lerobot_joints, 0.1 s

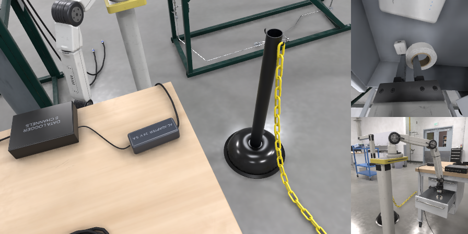R joints 41 94 73 -1 13 36, 425 -277 100, 0 0 -100, 97 23 0, 14. Camera 1305 -96 1084, -64 13 -75, 30 95 -10
{"j1.pos": 41.3, "j2.pos": 93.6, "j3.pos": 73.4, "j4.pos": -0.7, "j5.pos": 13.0, "j6.pos": 36.0, "grip.pos": 21}

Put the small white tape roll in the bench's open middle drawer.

{"j1.pos": 40.1, "j2.pos": 101.3, "j3.pos": 59.0, "j4.pos": -0.4, "j5.pos": 19.8, "j6.pos": 42.9, "grip.pos": 0}
